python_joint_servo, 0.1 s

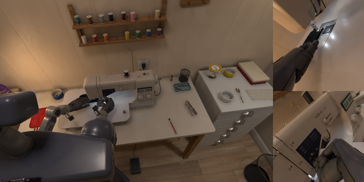R joints 27 -20 -37 114 -63 -29 133, 494 -167 913, 90 36 -24, 37 -93 0, 0, tips 21 44 80, 18 47 124, 6 43 74, -10 40 66, -22 38 60. L joints 17 12 -38 99 19 -64 -20, 487 29 796, 16 -6 -99, -75 64 -16, 30, tips 56 -104 74, 26 -144 97, 4 -154 102, -18 -145 98, -40 -123 85. Torso joints 543. Base. Camera -173 -343 1749, 64 -5 -77, -12 -99 -4
right.servo_j([0.478, -0.356, -0.651, 1.998, -1.102, -0.512, 2.321])
right.gripper.move(0.000)
right.move_thumb(0.021, 0.044, 0.080)
right.move_index(0.018, 0.047, 0.124)
right.move_middle(0.006, 0.043, 0.074)
right.move_ring(-0.010, 0.040, 0.066)
right.move_little(-0.022, 0.038, 0.060)
left.servo_j([0.298, 0.216, -0.661, 1.733, 0.340, -1.114, -0.343])
left.gripper.move(0.030)
left.move_thumb(0.056, -0.104, 0.074)
left.move_index(0.026, -0.144, 0.097)
left.move_middle(0.004, -0.154, 0.102)
left.move_ring(-0.018, -0.145, 0.098)
left.move_little(-0.040, -0.123, 0.085)
torso.move(0.543)
base.move(0.000, 0.000, 0.000)

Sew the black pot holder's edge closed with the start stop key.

right.servo_j([0.478, -0.355, -0.651, 1.998, -1.102, -0.512, 2.321])
right.move_thumb(0.022, 0.044, 0.080)
right.move_index(0.017, 0.048, 0.125)
right.move_ring(-0.010, 0.040, 0.067)
right.move_little(-0.022, 0.039, 0.059)
left.servo_j([0.291, 0.230, -0.663, 1.720, 0.338, -1.128, -0.330])
left.gripper.move(0.027)
left.move_index(0.026, -0.143, 0.097)
left.move_middle(0.004, -0.148, 0.107)
left.move_little(-0.040, -0.122, 0.085)
